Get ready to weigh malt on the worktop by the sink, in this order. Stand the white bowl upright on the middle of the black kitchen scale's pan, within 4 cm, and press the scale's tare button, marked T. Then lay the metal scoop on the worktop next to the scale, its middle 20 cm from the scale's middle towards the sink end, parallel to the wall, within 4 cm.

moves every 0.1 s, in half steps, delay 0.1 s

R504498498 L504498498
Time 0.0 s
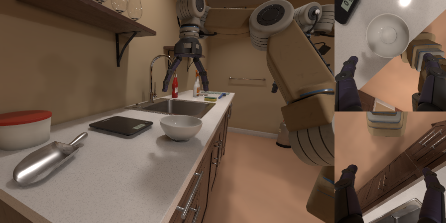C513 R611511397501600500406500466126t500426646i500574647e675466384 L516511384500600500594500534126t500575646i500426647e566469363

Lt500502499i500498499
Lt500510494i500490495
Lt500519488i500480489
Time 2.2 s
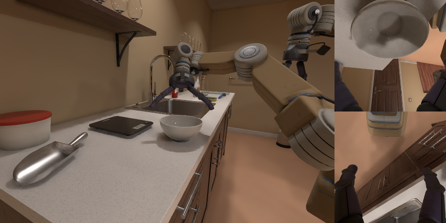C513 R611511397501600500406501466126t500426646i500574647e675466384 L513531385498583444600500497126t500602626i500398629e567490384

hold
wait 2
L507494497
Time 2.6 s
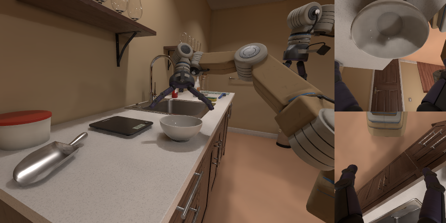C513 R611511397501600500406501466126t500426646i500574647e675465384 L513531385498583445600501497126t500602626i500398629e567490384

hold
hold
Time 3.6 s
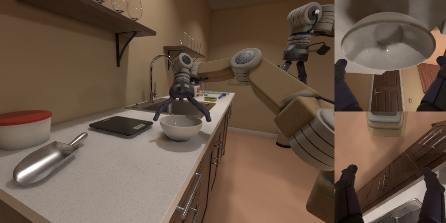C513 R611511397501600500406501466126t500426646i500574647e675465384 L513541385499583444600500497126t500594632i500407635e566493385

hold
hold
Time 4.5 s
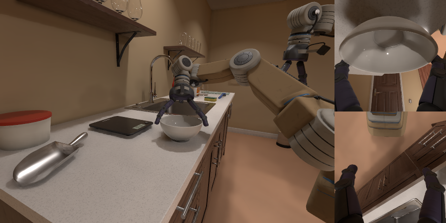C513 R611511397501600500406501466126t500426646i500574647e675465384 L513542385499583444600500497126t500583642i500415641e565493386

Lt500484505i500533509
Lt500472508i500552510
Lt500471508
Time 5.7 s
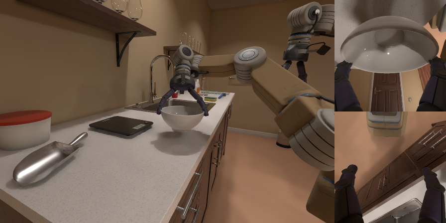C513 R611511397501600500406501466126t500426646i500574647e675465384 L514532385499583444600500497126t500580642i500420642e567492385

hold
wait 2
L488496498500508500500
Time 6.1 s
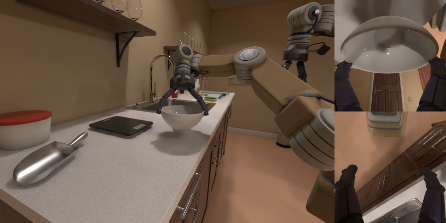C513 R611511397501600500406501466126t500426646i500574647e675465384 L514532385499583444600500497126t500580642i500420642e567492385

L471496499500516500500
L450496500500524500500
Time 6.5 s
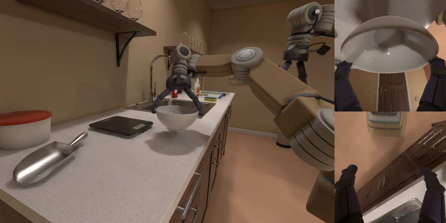C513 R611511397501600500406500466126t500426646i500574647e675465384 L507532385493583444599499487126t500580642i500420642e564492385

L424494500501536502500
L424494505501538502500
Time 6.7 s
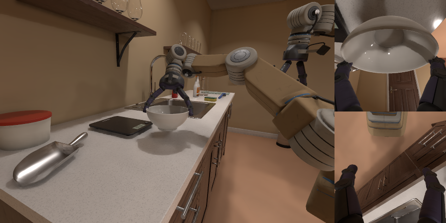C513 R610511397501600500406500466126t500426646i500574647e675465384 L499532386486583446597499474126t500580642i500420642e559493384

L424494511501540502500t500470508i500547509e459504485
L427494516503540501500
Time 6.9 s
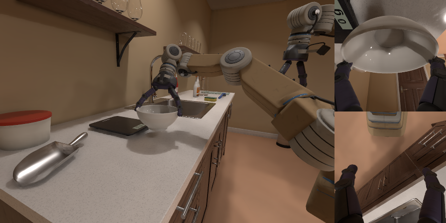C513 R611511397501600500406500466126t500426646i500574647e675465384 L490532386479583448592499462126t500580642i500420642e555493382

L434494520503540501500
L451494517501538502500
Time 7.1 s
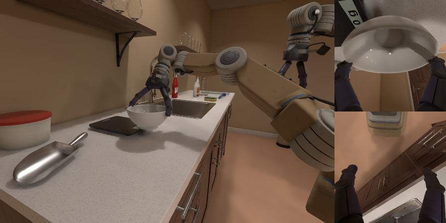C513 R611511397501600500406500466126t500426646i500574647e675466384 L482532388472583452586499449126t500580642i500420642e551493381

L467494514501538502500
L475492513503540501500
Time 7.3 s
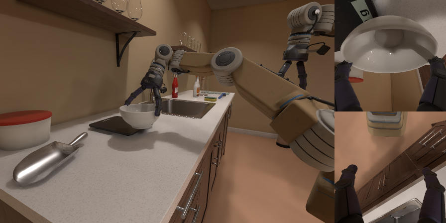C513 R610511397501600500406500466126t500426646i500574647e675466384 L475532390466583456578499438126t500580642i500420642e548494379

L479492511503540501500
L480492513501540502500e508462477
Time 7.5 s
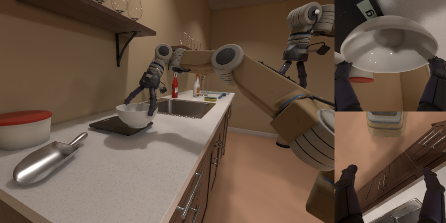C513 R611511397501600500406500466126t500426646i500574647e675466384 L472532392460583461569499427126t500580642i500420642e549491378

L478494516501538502500e509464475
L481494517501538502500e505470476
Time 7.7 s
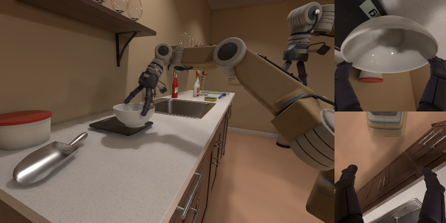C513 R611511397501600500406500466126t500426646i500574647e675465384 L469532393455583467558499418126t500580642i500420642e549486375

L482494519502538499500e499476478
L482492519502540499500e495480478
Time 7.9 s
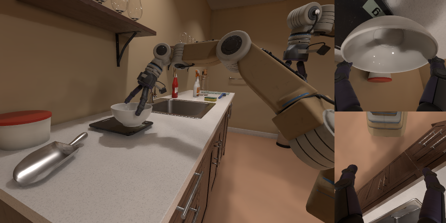C513 R611511397501600500406501466126t500426646i500574647e675466384 L467532395451583474546499411126t500580642i500420642e550483373

L482494519503538501500
L483494521501538502500
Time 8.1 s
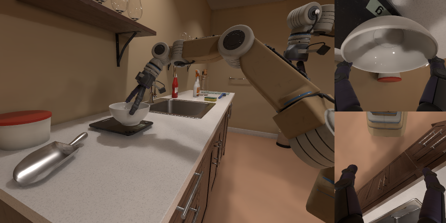C513 R611511397501600500406501466126t500426646i500574647e675465384 L464532398448583481533499406126t500580642i500420642e550480370

L482494523501538502500
L478494525502538499500
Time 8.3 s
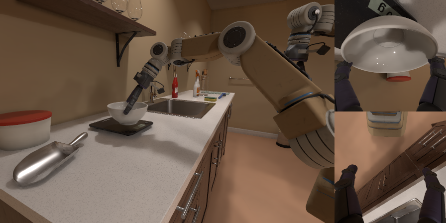C513 R611511397501600500406501466126t500426646i500574647e675466384 L462532401446583489520499402126t500580642i500420642e549479368

L474494526502538499500e475506491
L472494527501538502500e472514497
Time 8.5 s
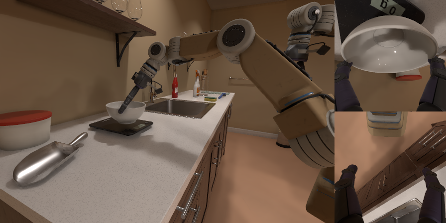C513 R611511397501600500406500466126t500426646i500574647e675466384 L459532404445583497506500400126t500580642i500420642e547478366

L473496529500540500500e463520494
L474498526502538499500e458522490
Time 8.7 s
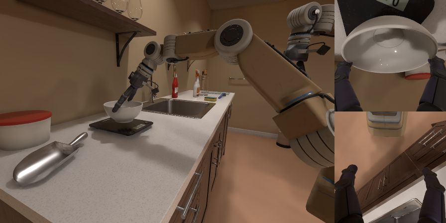C513 R610511397501600500406500466126t500426646i500574647e675465384 L456532407444583504492500400126t500580642i500420642e545479366

L478496520503538501500e460520487
L484500513501538502500
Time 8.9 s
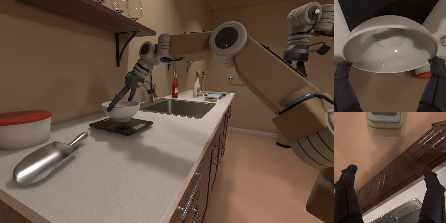C513 R610511397501600500406500466126t500426646i500574647e675465384 L453532410446583512478500402126t500580642i500420642e541481365

L491502510500534500500
L498508505502522499500
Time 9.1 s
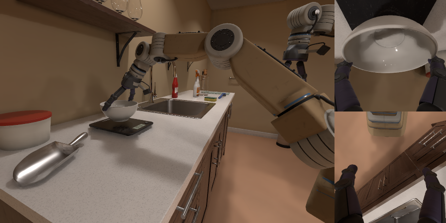C513 R610511397501600500406501466126t500426646i500574647e675466384 L450533412448583519465500406126t500580642i500420642e538483363

L501516502502512499500
L502518499
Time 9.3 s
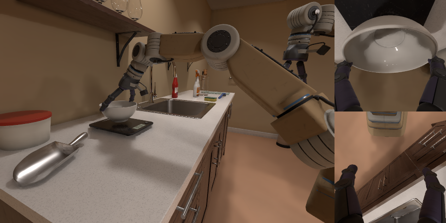C513 R610511397501600500406500466126t500426646i500574647e675465384 L450534414450583524456500410126t500580642i500420642e536483362

L504512498e494516511
L503504497
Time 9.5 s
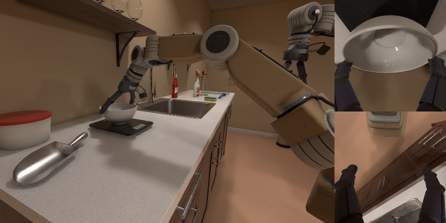C513 R611511397501600500406500466126t500426646i500574647e675465384 L450536414451583525454500411126t500580642i500420642e535484362

L505502496
hold
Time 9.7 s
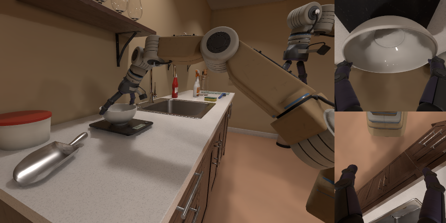C513 R611511397501600500406500466126t500426646i500574647e675465384 L450537414450583525454500411126t500580642i500420642e535484363

hold
L504496498500500500500
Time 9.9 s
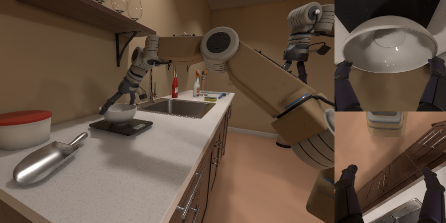C513 R611511397501600500406500466126t500426646i500574647e675465384 L450537414450583525454500411126t500580642i500420642e535485363

hold
hold
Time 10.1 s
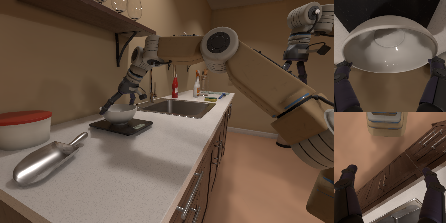C513 R611511397501600500406501466126t500426646i500574647e675466384 L450537414451583525454500411126t500580642i500420642e535485363

hold
L504494498
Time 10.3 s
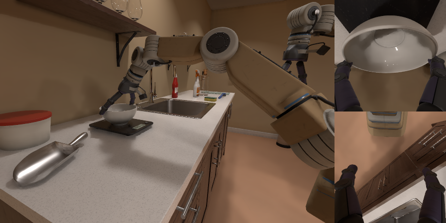C513 R610511397501600500406501466126t500426646i500574647e675466384 L450537414450583525454500411126t500580642i500420642e535485363

hold
hold
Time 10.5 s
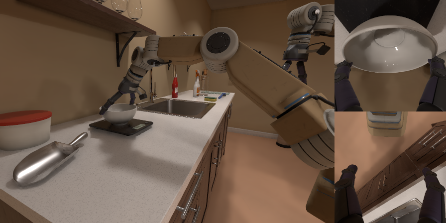C513 R611511397501600500406501466126t500426646i500574647e675465384 L450537414451583525454500411126t500580642i500420642e535485363

hold
Lt500471508i500544509
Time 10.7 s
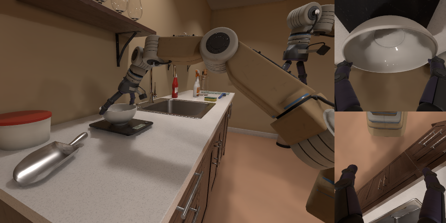C513 R610511397501600500406501466126t500426646i500574647e675465384 L449537414451583525454500411126t500580642i500420642e535485363

L506496498t500486505i500521507
Lt500501500i500500501
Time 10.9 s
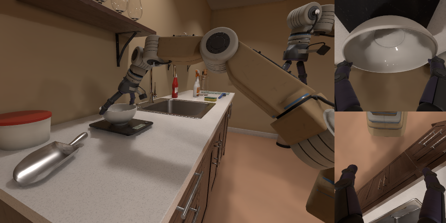C513 R611511397501600500406501466126t500426646i500574647e675465384 L449537414451583525454500411126t500580642i500420642e535485363

Lt500502499i500498499
Lt500504497i500496497
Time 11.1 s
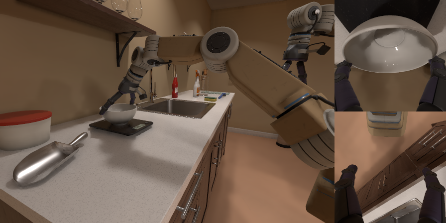C513 R611511397501600500406501466126t500426646i500574647e675465384 L450537414450583525454500411126t500581642i500419642e536484363

Lt500513489i500487492
Lt500518485i500479486
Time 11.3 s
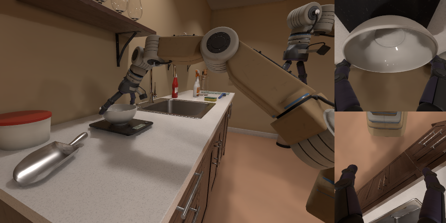C513 R611511397501600500406500466126t500426646i500574647e675465384 L450537414450583525454500411126t500583641i500417640e536484363

Lt500513490i500485491
Lt500505497i500496497
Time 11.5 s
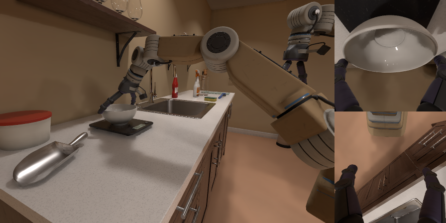C513 R611511397501600500406500466126t500426646i500574647e675465384 L450537414451583525454500411126t500594632i500406634e535484363

L503488497i500502501
L503472497i500501501
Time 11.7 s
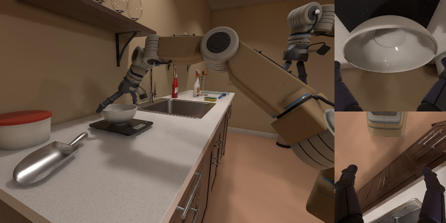C513 R611511397501600500406501466126t500426646i500574647e675465384 L450537414451583525454500411126t500599628i500400630e535484363

L508454499498504501500t500488510i500512508
L515444500493510503500t500486511i500513509
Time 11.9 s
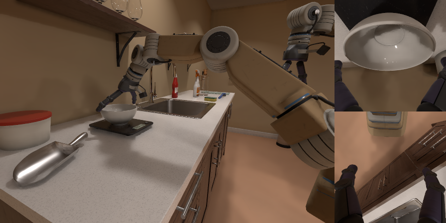C513 R611511397501600500406501466126t500426646i500574647e675465384 L450534414451583525454500411126t500599629i500402631e535484362

L520452502486524508500t500486511i500511507
L524472505480542513500t500486509i500509506
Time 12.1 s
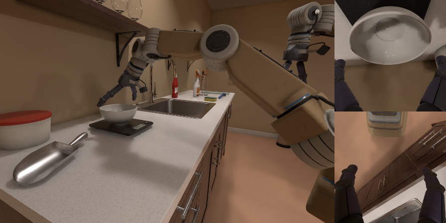C513 R611511397501600500406501466126t500426646i500574647e675465384 L451529414451583525451498413126t500590636i500409637e535484361

L525488507476552515500t500487507i500515508
L527496506474554516500t500488504i500514507
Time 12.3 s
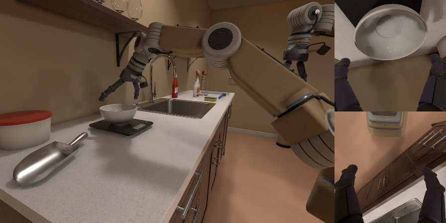C513 R611511397501600500406501466126t500426646i500574647e675465384 L453526415451583526440489421126t500582642i500414640e536482361

L529496507472556516500t500492502i500513505
L531496506472554516500i500510502
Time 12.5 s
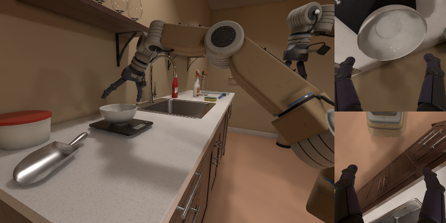C513 R611511397501600500406501466126t500426646i500574647e675465384 L455526416451583528426479436126t500574646i500423645e538481361

L529498507474554516500t500498500i500513501
L531500506474556516500t500497500i500511500
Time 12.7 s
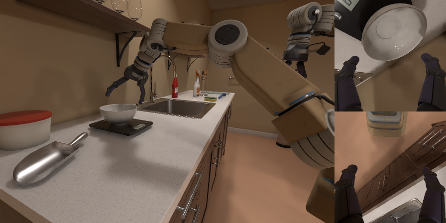C513 R611511397501600500406501466126t500426646i500574647e675465384 L458525417452583529417468454123t500570647i500430647e540481363

L529498507474554516500t500491499i500510499
L531498506474554516500t500490499i500508499
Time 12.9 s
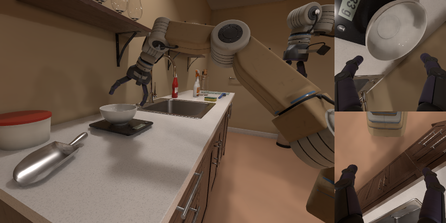C513 R611511397501600500406501466126t500426646i500574647e675465384 L461526418453583531412460475114t500568647i500438647e541480364

L529498507474554516500t500491500i500504500
L529498507474554516500t500493500i500503500
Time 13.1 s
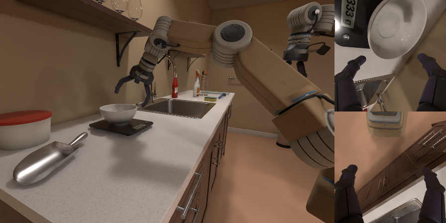C513 R611511397501600500406501466126t500426646i500574647e675466384 L463526419455583532412453497101t500561646i500444647e543480365

L529498507474554516500t500500501i500508501
L529498507474554516500t500490501i500525499
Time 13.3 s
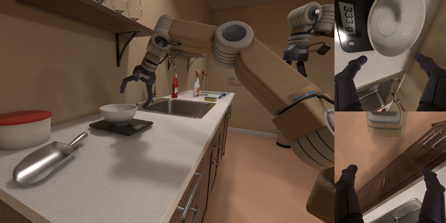C513 R611511397501600500406501466126t500426646i500574647e675466384 L466526420456584533416449519095t500557646i500445647e543480366

L527500506472554516500t500498500i500499500
L527502506472554516500t500495500i500502500
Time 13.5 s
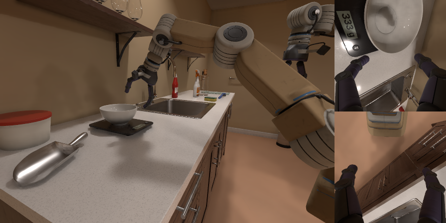C513 R611511397501600500406501466126t500426646i500574647e675466384 L469526421458584534425447540085t500556647i500454647e544481366

L524504505474554516500t500502499i500487500
L523506503474554516500
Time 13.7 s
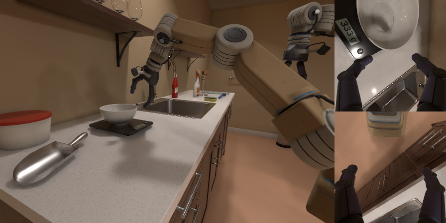C513 R611511397501600500406501466126t500426646i500574647e675466384 L471526422459585533439448559082t500552647i500454647e544482367

L521508504474554516500e498506505
L519508503476552515500e499504503
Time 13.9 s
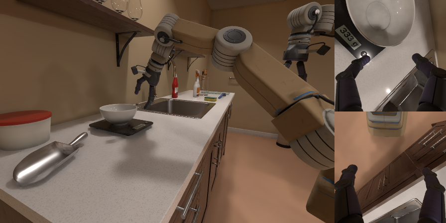C513 R611511397501600500406501466126t500426646i500574647e675466384 L473527422461586533455451574087t500553646i500450647e544483368

L521522504482536510500
L524544505492516506500
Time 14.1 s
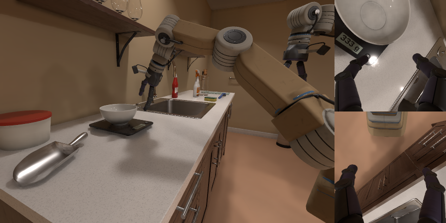C513 R611511397501600500406501466126t500426646i500574647e675465384 L475529423462587532473456586089t500553646i500447647e544483369

L521552504
L513544501
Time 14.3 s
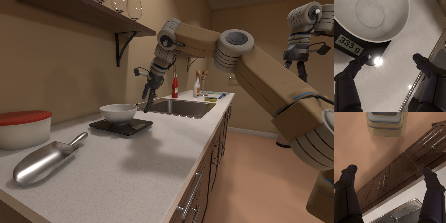C513 R610511397501600500406501466126t500426646i500574647e675466384 L477533424463587532480459589090t500553646i500447647e548484372

L506528498
L502510495500500500500
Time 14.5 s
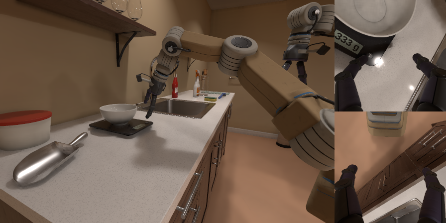C513 R611511398501600500406500466126t500426646i500574647e675466384 L478538424463587532480459589090t500553646i500447647e552486376

L503500497
hold
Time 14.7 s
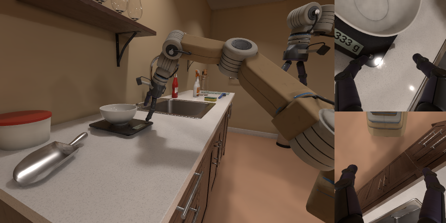C513 R610511397501600500406501466126t500426646i500574647e675466384 L478540424463587532480459589090t500553646i500447647e553487377

hold
L503498501
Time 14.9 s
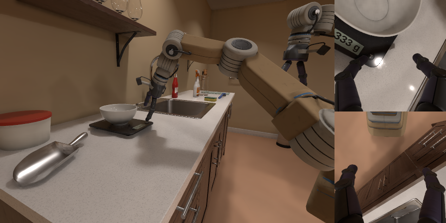C513 R611511397501600500406501466126t500426646i500574647e675466384 L478540424463587532480459589090t500553646i500447647e553487377

L502500504
L501502506
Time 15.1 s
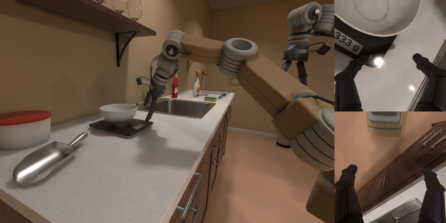C513 R611511397501600500406500466126t500426646i500574647e675466384 L478540424463587532480459589090t500553646i500447647e552487377

L499504509
L499504509
